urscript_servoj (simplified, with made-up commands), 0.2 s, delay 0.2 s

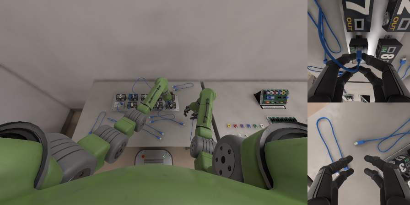R joints 19 -26 68 53 53 -129 -31, 413 -283 97, -9 16 -98, 52 85 9, 27, tips 19 -22 146, 18 22 146, -18 21 146, -18 -21 147. L joints -28 29 13 47 51 -98 -126, 536 -145 84, -5 -37 -93, 100 -4 -3, 6, tips 19 11 145, 18 -11 146, -18 -4 147, -18 5 146. Torso joints 819. Base. Head 0 60. Camera 100 -2 848, 49 0 -87, 0 -100 0
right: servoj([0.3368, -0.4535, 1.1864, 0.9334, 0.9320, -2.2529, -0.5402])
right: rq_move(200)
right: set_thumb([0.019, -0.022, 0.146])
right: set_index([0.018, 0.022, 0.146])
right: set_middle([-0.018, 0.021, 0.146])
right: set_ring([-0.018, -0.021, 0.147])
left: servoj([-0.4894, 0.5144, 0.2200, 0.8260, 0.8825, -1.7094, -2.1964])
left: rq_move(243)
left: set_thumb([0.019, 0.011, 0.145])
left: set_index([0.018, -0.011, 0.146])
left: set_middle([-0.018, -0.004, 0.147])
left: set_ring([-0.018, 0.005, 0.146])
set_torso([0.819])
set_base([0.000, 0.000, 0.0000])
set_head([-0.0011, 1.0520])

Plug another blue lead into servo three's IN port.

right: servoj([0.3368, -0.4502, 1.1849, 0.9307, 0.9320, -2.2528, -0.5402])
right: set_thumb([0.019, -0.022, 0.147])
right: set_index([0.018, 0.022, 0.147])
right: set_middle([-0.018, 0.021, 0.147])
right: set_ring([-0.018, -0.022, 0.147])
left: servoj([-0.4902, 0.5402, 0.1842, 0.7931, 0.8616, -1.6561, -2.2334])
left: rq_move(255)
left: set_thumb([0.019, -0.018, 0.127])
left: set_index([0.018, 0.030, 0.116])
left: set_middle([-0.018, 0.038, 0.112])
left: set_ring([-0.018, -0.037, 0.113])
set_base([0.000, 0.000, -0.0001])
set_head([-0.0032, 1.0525])
